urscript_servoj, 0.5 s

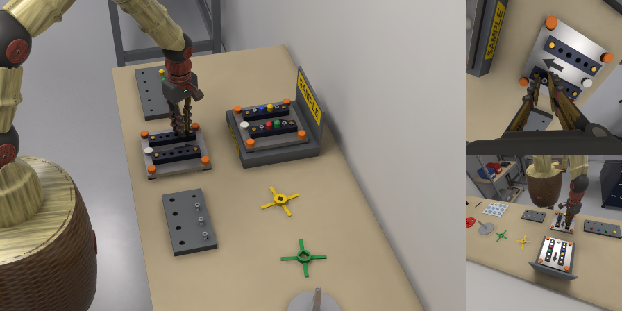R joints -36 25 36 87 0 32 -84, 488 340 66, 0 0 -100, -87 -50 0, 18. Torso joints 269. Base. Camera 308 -1055 1298, 17 70 -69, 97 -23 0
servoj([-0.6354, 0.4313, 0.6329, 1.5176, 0.0084, 0.5537, -1.4641])
rq_move(221)
set_torso([0.269])
set_base([0.000, 0.000, 0.0000])

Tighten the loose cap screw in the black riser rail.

servoj([-0.6410, 0.4314, 0.6361, 1.5162, -0.0092, 0.5520, -2.6657])
set_base([0.000, 0.000, -0.0001])
